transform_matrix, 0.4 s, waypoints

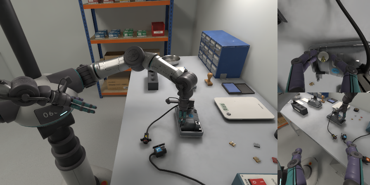R 226 81 223, 11 78 -61, 99 -3 13, 83, tips 0 -50 96, 8 49 97, -8 49 97. L 397 390 70, 0 0 -100, -56 83 0, 27, tips 0 19 96, 8 -19 97, -8 -19 97. Camera 659 -64 528, -64 55 -54, 68 73 -5
right matrix: -0.081 0.991 0.107 0.226 0.621 -0.034 0.783 0.081 0.780 0.130 -0.613 0.223; gripper: 0.083; thumb: 0.000 -0.050 0.096; index: 0.008 0.049 0.097; middle: -0.008 0.049 0.097
left matrix: -0.828 -0.561 -0.003 0.397 -0.561 0.828 -0.004 0.390 0.005 -0.002 -1.000 0.070; gripper: 0.027; thumb: 0.000 0.019 0.096; index: 0.008 -0.019 0.097; middle: -0.008 -0.019 0.097

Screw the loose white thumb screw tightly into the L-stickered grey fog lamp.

right matrix: -0.082 0.991 0.108 0.226 0.621 -0.034 0.783 0.081 0.780 0.131 -0.612 0.223
left matrix: -0.829 -0.560 -0.003 0.396 -0.560 0.829 -0.004 0.389 0.005 -0.001 -1.000 0.069; gripper: 0.003; thumb: 0.000 0.011 0.096; index: 0.008 -0.009 0.097; middle: -0.008 -0.011 0.097
